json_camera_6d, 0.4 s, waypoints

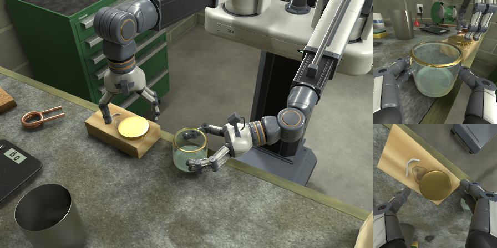R -138 -20 831, 2 72 69, 99 -12 10, 98, tips 0 -58 146, 12 57 147, -12 57 147. L 12 64 808, -97 25 7, -13 -69 72, 76, tips 0 48 145, 12 -46 146, -12 -45 146. Camera 645, -1 -72 -69
{"right": {"position": [-0.138, -0.020, 0.831], "rotation": [-0.154, -0.680, 0.716, 0.988, -0.118, 0.101], "gripper": 0.098, "thumb": [0.000, -0.058, 0.146], "index": [0.012, 0.057, 0.147], "middle": [-0.012, 0.057, 0.147]}, "left": {"position": [0.012, 0.064, 0.808], "rotation": [-0.223, -0.685, -0.693, -0.126, -0.685, 0.717], "gripper": 0.076, "thumb": [0.000, 0.048, 0.145], "index": [0.012, -0.046, 0.146], "middle": [-0.012, -0.045, 0.146]}}

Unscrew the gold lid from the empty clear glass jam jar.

{"right": {"position": [-0.147, -0.033, 0.826], "rotation": [0.021, -0.693, 0.721, 1.000, 0.003, -0.026], "gripper": 0.104, "thumb": [0.000, -0.061, 0.146], "index": [0.012, 0.061, 0.147], "middle": [-0.012, 0.061, 0.147]}, "left": {"position": [0.012, 0.064, 0.808], "rotation": [-0.223, -0.685, -0.694, -0.125, -0.686, 0.717], "gripper": 0.061, "thumb": [0.000, 0.011, 0.137], "index": [0.012, -0.016, 0.141], "middle": [-0.012, -0.014, 0.141]}}
